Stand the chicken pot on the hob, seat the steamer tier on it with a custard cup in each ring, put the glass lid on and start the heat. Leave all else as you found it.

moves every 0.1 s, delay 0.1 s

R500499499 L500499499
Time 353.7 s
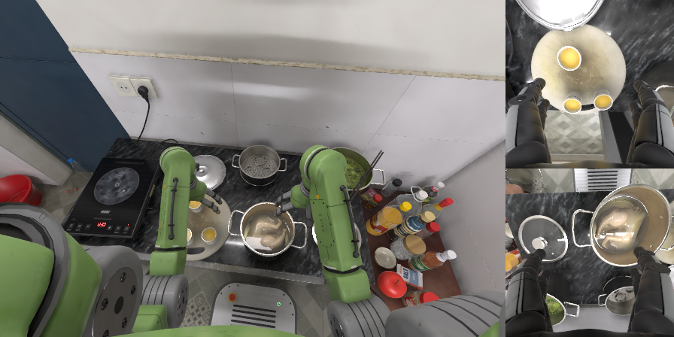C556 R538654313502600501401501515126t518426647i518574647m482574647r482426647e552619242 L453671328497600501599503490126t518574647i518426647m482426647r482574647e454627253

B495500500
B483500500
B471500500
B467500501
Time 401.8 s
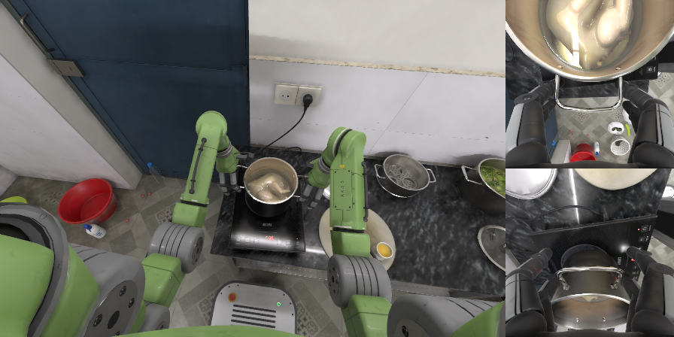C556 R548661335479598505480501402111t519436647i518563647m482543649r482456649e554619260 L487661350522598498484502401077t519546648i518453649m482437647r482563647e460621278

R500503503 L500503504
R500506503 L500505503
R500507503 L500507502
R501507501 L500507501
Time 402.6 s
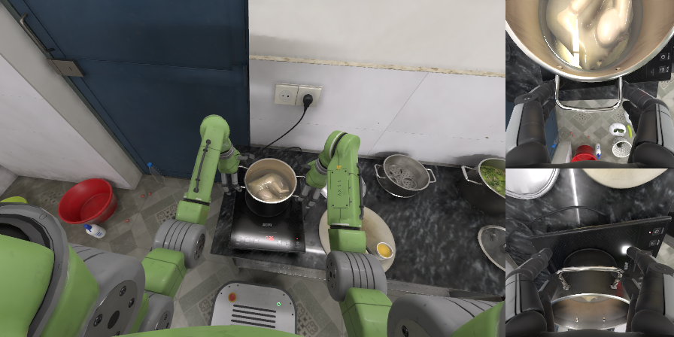C556 R548668338479598505480501402111t519436647i518563647m482543649r482456649e554622262 L488667353522598498484502401077t519546648i518453649m482437647r482563647e460623280

R501501498 L500501499
R501500499 L500500499
hold
R500499499
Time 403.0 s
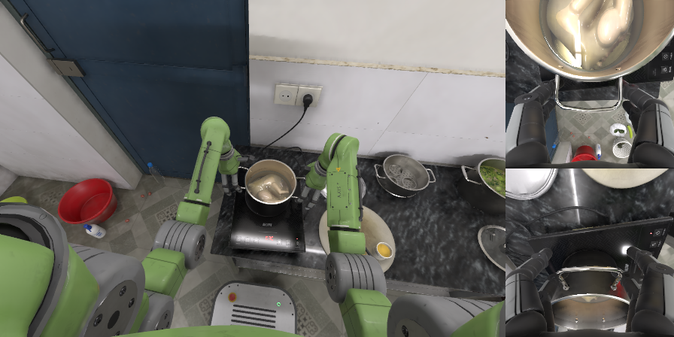C556 R549670338479598505480501402111t519436647i518563647m482543649r482457649e555623262 L488669353522598499484502401076t519546648i518453649m482437647r482563647e461624280

L499499499
hold
hold
R500502499m500488500r500512500 L499502499t500495500i500507500
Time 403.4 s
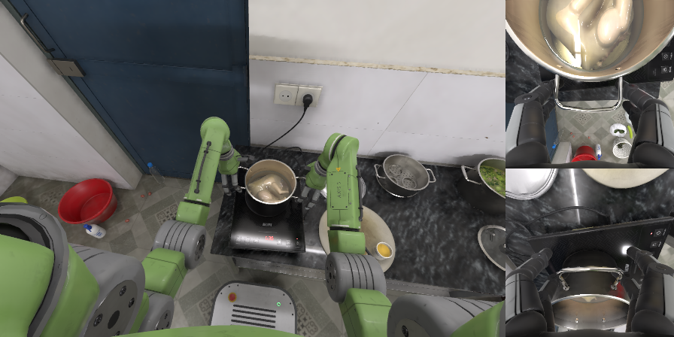C556 R548670338478597505480501402111t519436647i518563647m482543649r482457649e555623262 L488669353522598499484502401076t519545648i518453649m482437647r482563647e460624280

Rm500496500r500504500 Lt500499500i500502500
Rt500499500m500501500r500499500 L500501499t500501500i500499500
Rt500498500i500502500m500502500r500498500 Lt500502500i500498500m500498500r500502500
Rt500497500i500503500m500502500r500498500 Lt500503500i500498500m500497500r500503500
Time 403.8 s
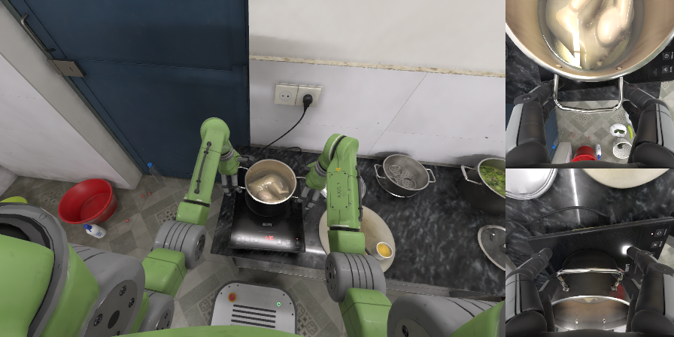C556 R549670339478597505480501402111t519436647i518563647m482544649r482457649e555623262 L488669353522598499484502401077t519546648i518453649m482437647r482563647e461624280

Rt500497500i500504500m500502501r500497501 L500499500t500503500i500497500m500496500r500504500
R500498499t500496499i500506500m500510500r500489500 L499497499t500510500i500491500m500495500r500505500
R500495499t500499500m500518499r500484499 L499495499t500513500i500488499m500497500r500503500
R500492498t500501500i500502500m500516498r500485498 L499493499t500512500i500489499m500499500r500501500
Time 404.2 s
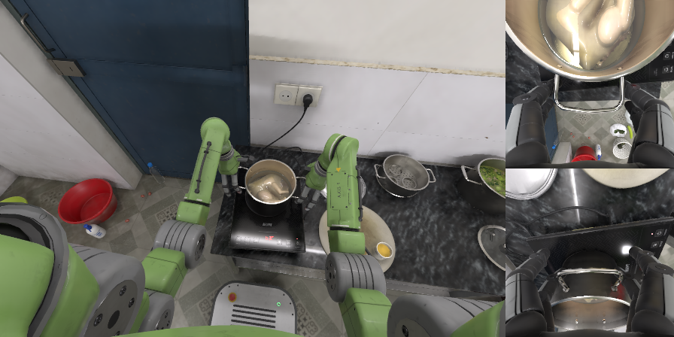C556 R549670339478597505480501402120t519432647i518568647m482548650r482452650e555623262 L488669353522598499484502401086t519551648i518449649m482432647r482568647e460624280

R500490498t500503500i500498500m500510498r500490497 L499491499t500508499i500492498m500503500r500497500
R500487499i500497500m500504498r500495498 L499488499i500495498m500504500r500496500
R501485499t500502500i500496500r500497499 L499485499t500502499m500504500
R501482499i500496500r500498499 L499482498r500498500
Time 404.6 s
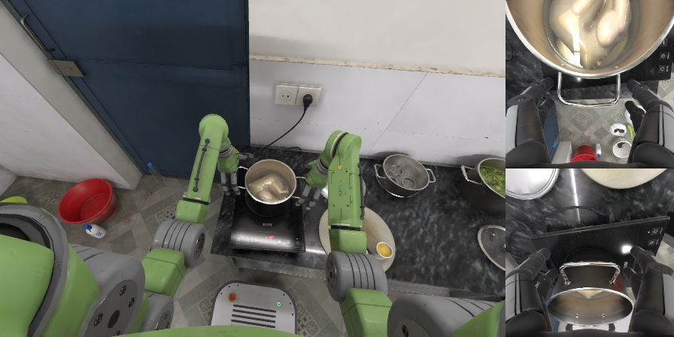C556 R549666338478597505479501402118t519434647i518568647m482563648r482438648e555622262 L487666353522598499484503401110t519563647i518437648m482433647r482567647e460622281

R501480499 L499480498t500501500i500499500
R501477499m500501500 L499477499i500499500
R501478499 L499477499
R500486499 L499485499
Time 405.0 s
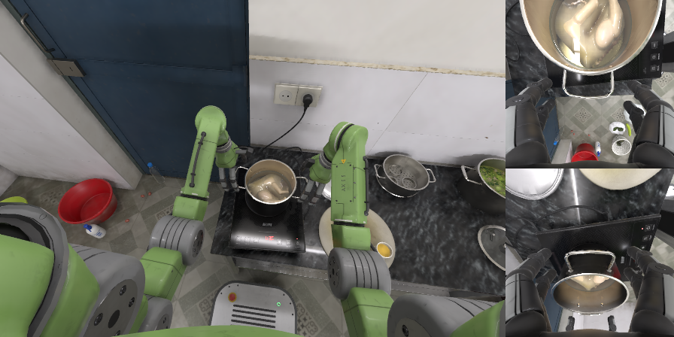C556 R549658338478597506480501402113t519435647i518564647m482564647r482436647e555618263 L487657353522598499484503401113t519564647i518436647m482436647r482565647e460618281

hold
R500499499
R500499499
hold
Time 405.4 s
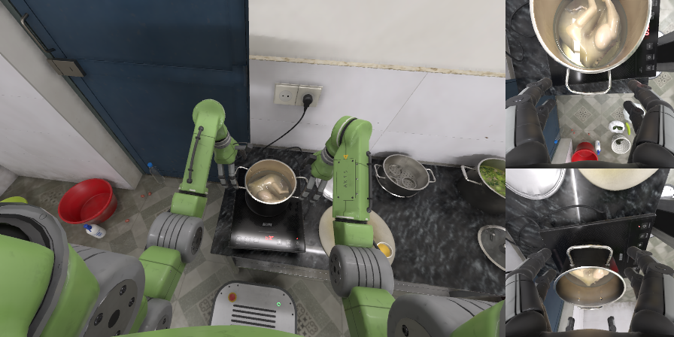C556 R549655338478597505480501402113t519435647i518564647m482565647r482436647e555616264 L487654353522598499484502401113t519565647i518435647m482436647r482565647e460616282

hold
R499500498
L499500499
R499500499
L500500499
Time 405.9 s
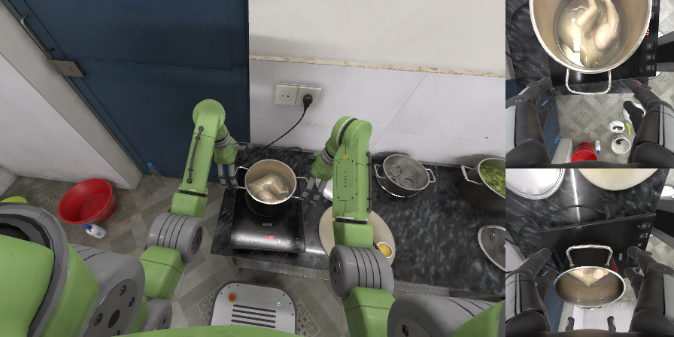C556 R549655338478597505480501402113t519435647i518564647m482565647r482436647e555616264 L486654353522598499484502401113t519565647i518435647m482436647r482565647e460616282

hold
hold
B500499500
B500495500
B500488500
